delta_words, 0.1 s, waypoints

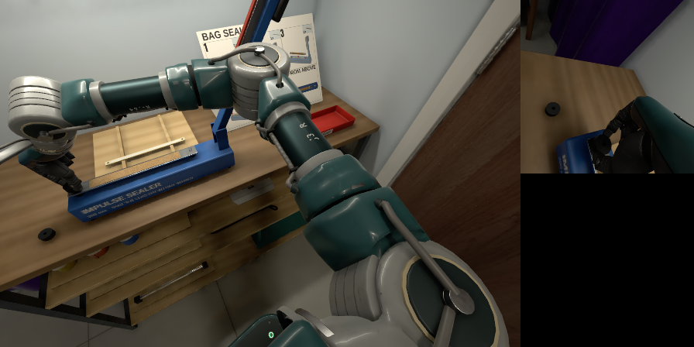R -419 371 282, -1 100 0, -96 -1 27, 11, tips 17 29 124, 15 67 126, 7 44 64, -10 42 57, -22 41 52. Base. Camera 471, 0 77 64, 100 0 0

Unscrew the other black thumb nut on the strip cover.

R near 1 cw 30 open 3t500498500i500502500m500501500r500499501l500500500 B500500499
